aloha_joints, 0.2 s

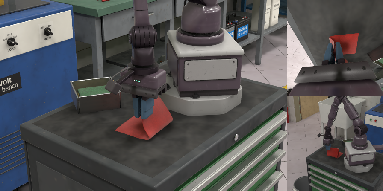R joints -32 37 22 133 -48 17 41, 175 224 939, 0 0 -100, 82 -57 0, 8. Camera 262 1233 1426, -8 -91 -40, -100 9 -1
[-0.553, 0.652, 0.378, 2.319, -0.846, 0.304, 0.719, 0.08]

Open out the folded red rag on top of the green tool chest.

[-0.488, 0.591, 0.507, 2.307, -0.754, 0.407, 0.688, 0.05]
